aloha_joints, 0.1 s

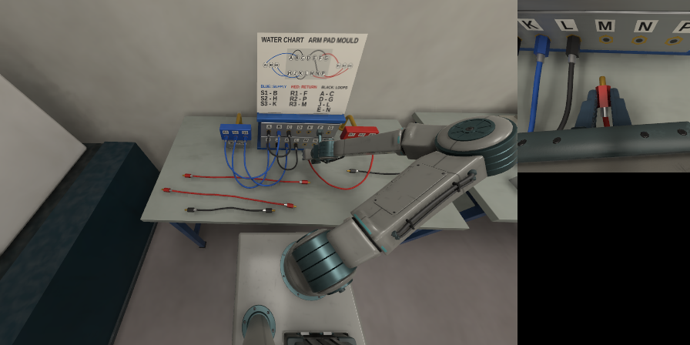R joints 64 56 58 127 54 -28 -97, 565 -101 867, 57 6 -82, 10 -99 0, 17. Torso joints 537. Base. Head 0 55. Camera -5 150 1537, 57 0 -82, 0 -100 0
[1.114, 0.970, 1.007, 2.208, 0.942, -0.490, -1.694, 0.15, 0.537, 0.000, 0.000, 0.000, -0.001, 0.961]

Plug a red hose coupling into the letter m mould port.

[1.054, 1.027, 1.009, 2.144, 0.960, -0.584, -1.634, 0.00, 0.539, 0.000, 0.000, 0.000, -0.001, 0.960]
